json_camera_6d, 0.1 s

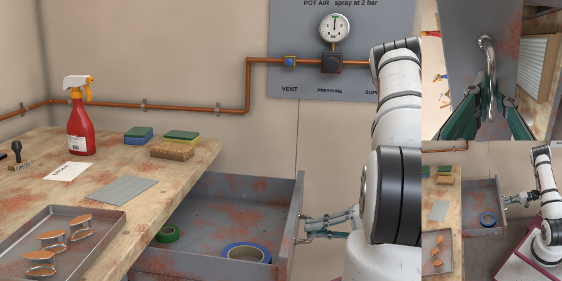R 242 209 1047, -93 17 34, 25 94 23, 10. Camera 571, -1 -95 -30
{"arm": {"position": [0.242, 0.209, 1.047], "rotation": [0.281, -0.298, 0.912, 0.255, 0.940, 0.229], "gripper": 0.010}}

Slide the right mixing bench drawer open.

{"arm": {"position": [0.248, 0.212, 1.044], "rotation": [0.274, -0.291, 0.917, 0.258, 0.940, 0.221], "gripper": 0.001}}
